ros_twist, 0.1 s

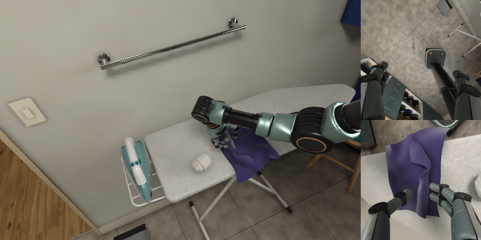R 469 -428 955, -31 -31 -90, 64 63 -44, 35, tips 0 -27 145, 12 26 147, -12 25 147. L 315 326 1340, 0 0 -100, 0 -100 0, 126, tips 0 75 145, 12 -74 147, -12 -74 147. Camera 352 158 1635, 36 -64 -68, -92 -39 -11

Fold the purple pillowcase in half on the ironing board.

right_twist: {linear: {x: -0.007, y: -0.007, z: 0.054}, angular: {x: 0.00, y: 0.00, z: 0.00}}
right_gripper: {position: 0.035}
right_thumb: {thumb_x: 0.000, thumb_y: 0.000, thumb_z: 0.000}
right_index: {index_x: 0.000, index_y: 0.000, index_z: 0.000}
right_middle: {middle_x: 0.000, middle_y: 0.000, middle_z: 0.000}
left_twist: {linear: {x: 0.000, y: 0.000, z: 0.000}, angular: {x: 0.00, y: 0.00, z: 0.00}}
left_gripper: {position: 0.126}
left_thumb: {thumb_x: 0.000, thumb_y: 0.000, thumb_z: 0.000}
left_index: {index_x: 0.000, index_y: 0.000, index_z: 0.000}
left_middle: {middle_x: 0.000, middle_y: 0.000, middle_z: 0.000}
